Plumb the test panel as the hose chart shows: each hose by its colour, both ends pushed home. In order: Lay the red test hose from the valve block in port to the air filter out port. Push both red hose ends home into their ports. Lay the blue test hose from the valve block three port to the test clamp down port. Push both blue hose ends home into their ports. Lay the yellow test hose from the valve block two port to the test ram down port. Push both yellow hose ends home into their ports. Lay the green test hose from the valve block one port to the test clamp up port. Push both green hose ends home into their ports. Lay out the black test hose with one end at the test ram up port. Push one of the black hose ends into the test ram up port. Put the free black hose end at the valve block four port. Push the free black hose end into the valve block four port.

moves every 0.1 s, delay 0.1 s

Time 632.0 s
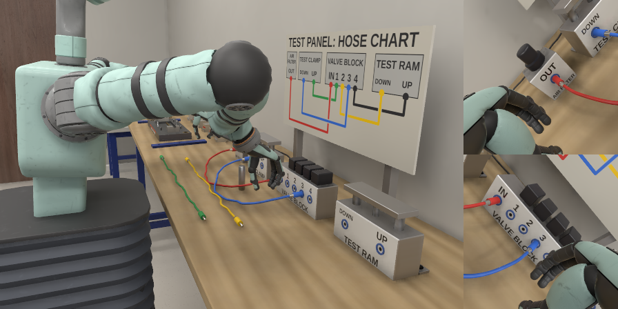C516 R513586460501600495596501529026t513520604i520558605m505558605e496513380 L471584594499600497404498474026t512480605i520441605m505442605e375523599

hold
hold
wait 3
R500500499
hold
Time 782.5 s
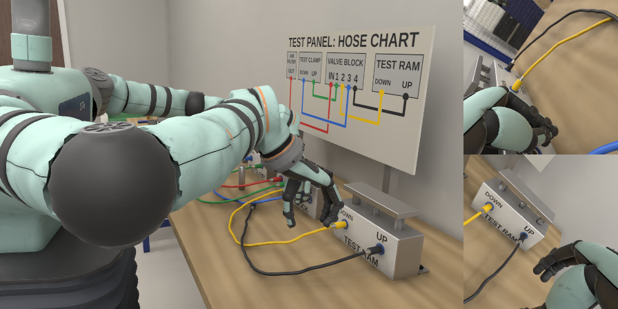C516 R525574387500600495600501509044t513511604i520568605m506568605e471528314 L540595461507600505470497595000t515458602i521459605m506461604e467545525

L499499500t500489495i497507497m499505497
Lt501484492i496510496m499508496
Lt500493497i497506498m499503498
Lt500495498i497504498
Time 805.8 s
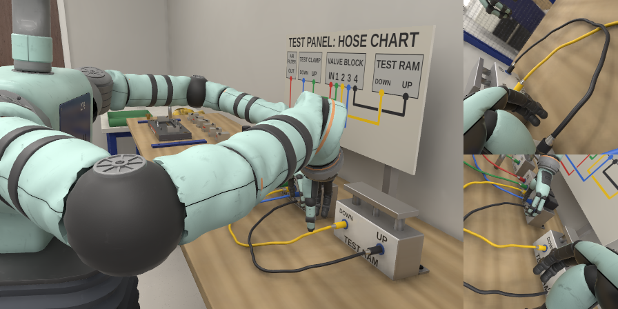C516 R528575392503600497552501585044t513511604i520568605m505567605e472535316 L539592461507600505470497595051t513493605i520430606m505429605e468534526

L473474492499496501500e492476510
L466475494499492502500
L463476499499488503500
L465479505498485504500m500500501
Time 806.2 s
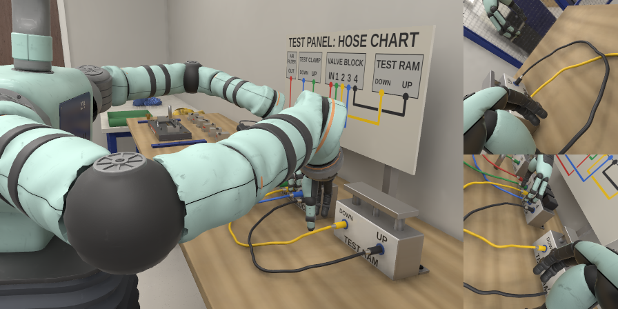C516 R528575392504600497552501585044t513511604i520568605m505567605e472534316 L529581458506600505463498593050t512492605i520429605m505429605e463523532

L468481509497484504500
L471482509498485504500
L473483508498487504500
L478486506498489503500
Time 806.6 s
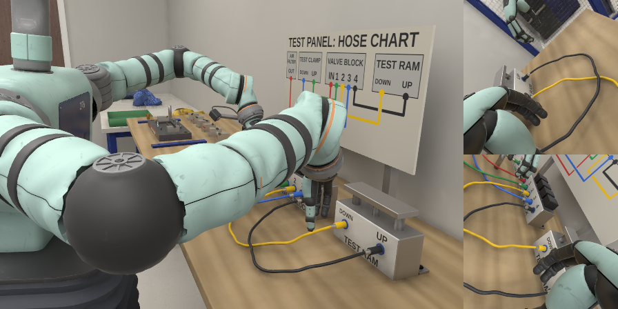C516 R528575392503600497552501585044t513511604i520568605m505567605e472534316 L515573462500600502443498582050t512492605i520429605m505429606e454513540

L484490505499492502500
L491495503500496502500
hold
hold
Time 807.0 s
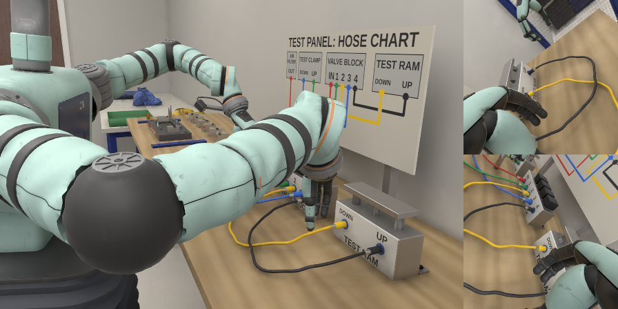C516 R528575392504600497552501585044t513511604i520568605m505567605e472534316 L508569465497600500433498574050t512492605i520429605m505429606e448509543

hold
L498498499
R496493499500502500500t500497500i500503500m500503500
R492484497500506500500
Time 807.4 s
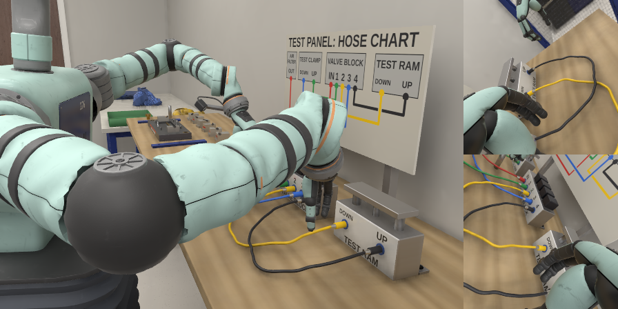C516 R528575392504600497552501585044t513511604i520568605m505567605e472534316 L508569465496600500433497574050t512492605i520429605m505429606e448509543

R489475494500510500500t500498500
R485467493500513500500
R483462492500515500500
R482460491500516500500
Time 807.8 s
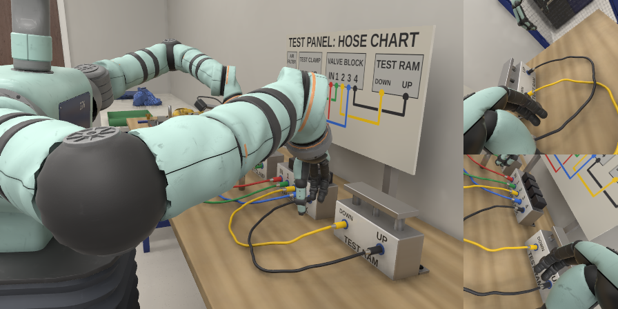C516 R524565390503600496564501577049t513508604i520570605m505570605e468527312 L508569465496600500433497574050t512492605i520429605m505429606e448509543

R482460491500515500500
R483462492500515501500
R485467493500513501500
R488474495500510500500
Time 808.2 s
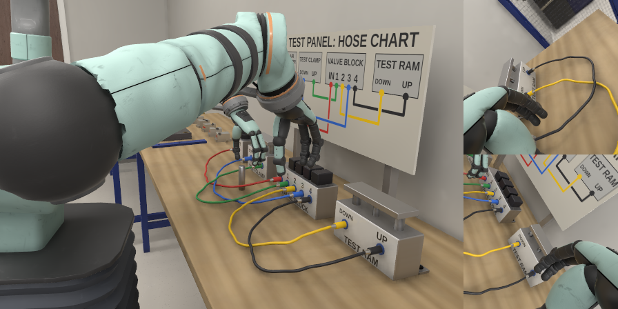C516 R517548386503600496581500559049t513508604i520570605m505570605e462515308 L508569465496600500433497574050t512492605i520429605m505429606e449509543

R493484497500506500500
R497493499
hold
hold
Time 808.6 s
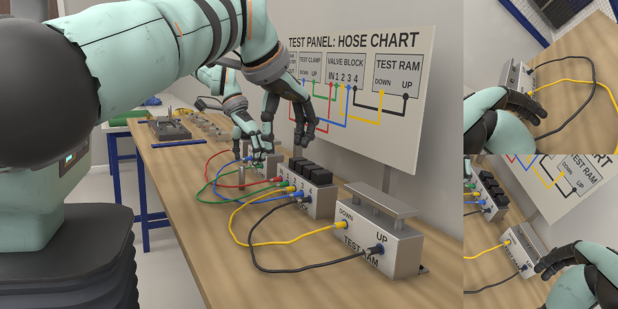C516 R514541385502600496586500550049t513508604i520570605m505570605e460510308 L508569465496600500433497574050t512492605i520429605m505429606e449509543

hold
R498498500
hold
hold
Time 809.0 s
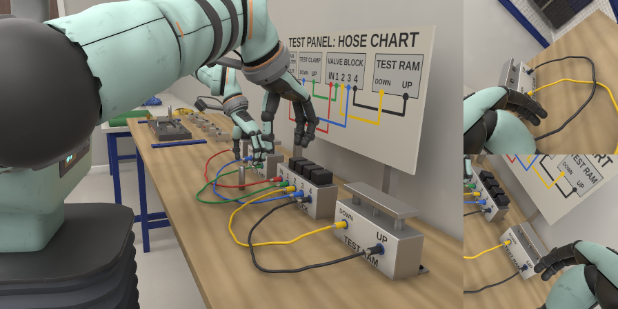C516 R514541385502600496586500551049t513508604i520570605m505570605e460510308 L508569465496600500433497574050t512492605i520429605m505429606e449509543

hold
hold
hold
hold
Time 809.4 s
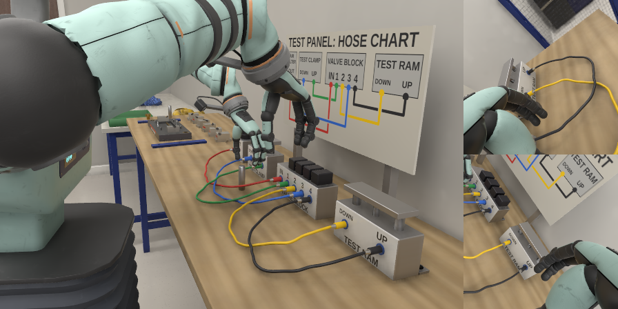C516 R514541385502600496586500551049t513508604i520570605m505570605e460510308 L508569465496600500433497574050t512492605i520429605m505429606e449509543

hold
hold
hold
hold
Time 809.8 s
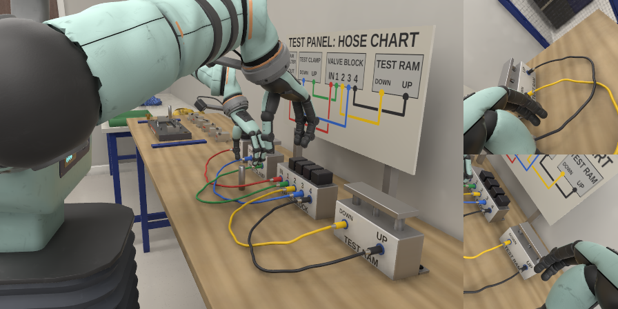C516 R514541385502600496586500551049t513508604i520570605m505570605e460510308 L508569465496600500433497574050t512492605i520429605m505429606e449509543

done
